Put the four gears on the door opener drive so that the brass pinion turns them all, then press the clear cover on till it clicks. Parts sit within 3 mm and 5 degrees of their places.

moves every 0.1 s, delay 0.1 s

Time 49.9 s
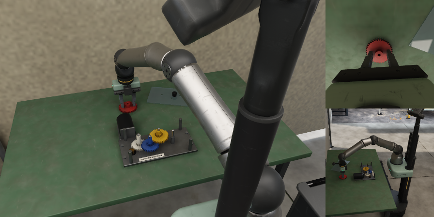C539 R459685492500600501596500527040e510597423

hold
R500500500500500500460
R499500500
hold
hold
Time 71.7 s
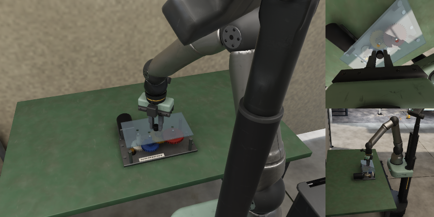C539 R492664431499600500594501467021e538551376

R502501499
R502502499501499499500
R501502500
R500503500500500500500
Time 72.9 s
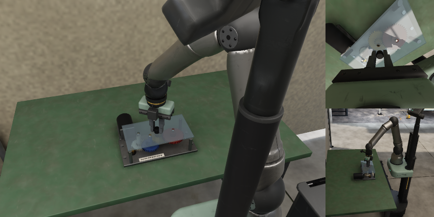C539 R492667431500600501595500468021e536551377

R500503500
R500503500
R501502500
R501502500
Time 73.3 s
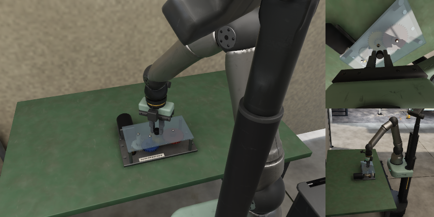C539 R492668431501600500595500468021e536552378

R500502500
R500503500
R501504500
R501499500
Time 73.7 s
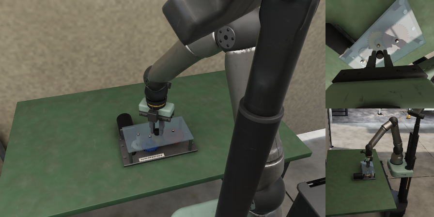C539 R492669431500600501595500468021e536552378

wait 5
R501500500
R501502500
R501505500
R501507500
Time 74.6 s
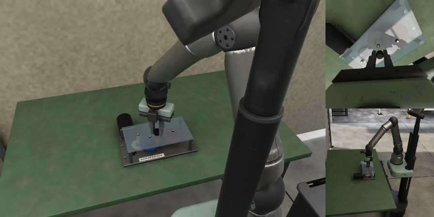C539 R492669431500600501595500468021e535552378

R501508500
hold
R501507500
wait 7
R500502500
R501504500
hold
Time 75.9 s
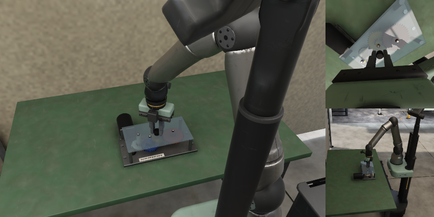C539 R492669431500600501595500468021e536552378

R501503500
R501502500
R501501500
hold
hold
hold
hold
hold
hold
hold
R501500500
R501499500
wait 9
R501498499
R501497499
hold
hold
hold
hold
hold
hold
hold
R501498500500500500519
R502499500
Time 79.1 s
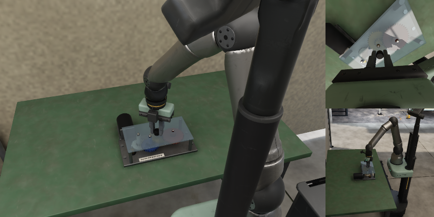C539 R492669431500600501595500468022e536552378

hold
hold
hold
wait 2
R499493500
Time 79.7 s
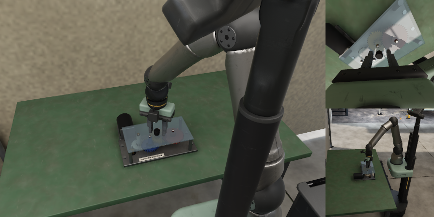C539 R493669431500600501595500468040e536552377

R499485500
R499479500
R498475500
R499471500
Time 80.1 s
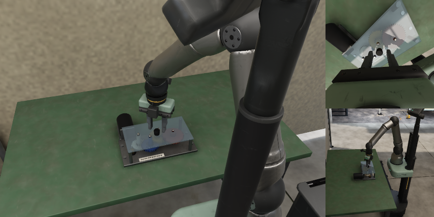C539 R492662431500600501595500468040e539550373

R499469500
R499468500
R499468501499500500500
R500471501
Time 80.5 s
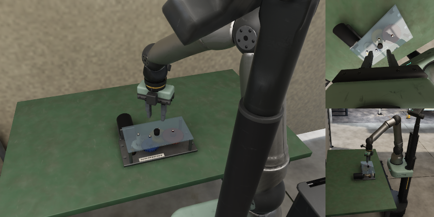C539 R492648431500600501595500468040e544548368

R499474500
R499479499
R499484500
R500492500
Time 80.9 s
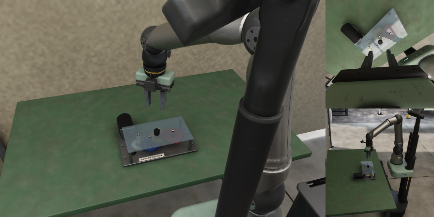C539 R492638431500600500595500468040e546548366

R500498500
hold
hold
hold
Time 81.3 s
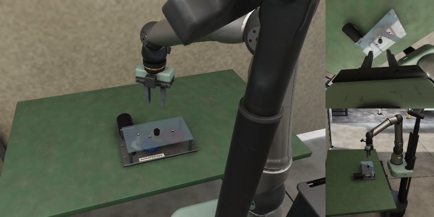C539 R492636431500600500595500468040e546548366

hold
hold
hold
hold
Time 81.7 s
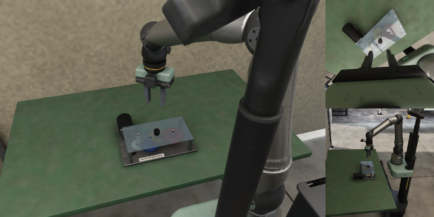C539 R492636431500600500595500468040e546548366

hold
hold
hold
hold
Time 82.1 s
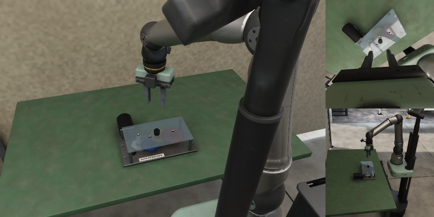C539 R492636431500600500595500468040e546548366

done
